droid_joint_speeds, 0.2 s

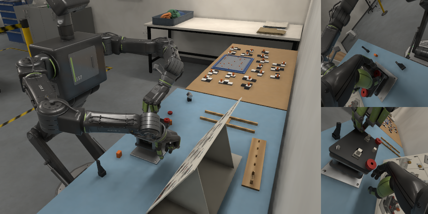R joints 81 29 -88 61 117 -63 -62, 582 -116 57, 0 0 -100, 11 99 0, 29, tips 15 25 125, 24 69 126, 6 69 126, -10 40 66, -21 39 60. L joints 89 25 -88 83 120 -70 -61, 459 2 131, 1 0 -100, 40 92 0, 14, tips 19 -33 124, 25 -66 126, 5 -59 124, -10 -42 56, -22 -41 51. Torso joints 373. Base. Camera 930 -747 673, -43 75 -50, 87 49 -2

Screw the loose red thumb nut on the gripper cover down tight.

[0.00, 0.01, 0.00, 0.02, 0.00, 0.01, 0.01, 0.69, 0.000, 0.000, 0.000, 0.000, 0.000, 0.000, 0.000, 0.000, 0.000, 0.000, 0.000, 0.000, 0.000, 0.000, 0.000, -0.05, -0.14, 0.08, -0.23, 0.10, -0.31, -0.45, 1.00, -0.005, -0.004, -0.003, -0.001, 0.005, -0.006, -0.002, -0.007, 0.003, -0.005, -0.004, -0.003, 0.000, 0.000, 0.000, 0.001, 0.000, 0.000, 0.00]
